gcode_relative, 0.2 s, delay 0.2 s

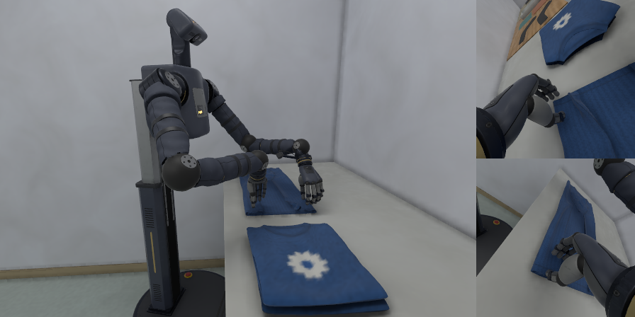R 346 -65 49, 0 0 -100, -16 99 0, 36, tips 15 21 124, 21 72 125, 4 72 125, -12 73 122, -27 75 109. L 553 -8 50, 0 -1 -100, -36 93 -1, 36, tips 15 -21 125, 21 -72 125, 4 -72 126, -13 -73 122, -28 -75 109. Base. Camera 483 -986 447, -20 95 -23, 98 21 -2

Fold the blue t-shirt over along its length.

T1 G91 G1 X0.2 Y0.9 Z-10.9 A0.0 B0.0 C0.0 S36.3
T2 G91 G1 X0.5 Y0.0 Z-11.3 A0.0 B0.0 C0.0 S36.1
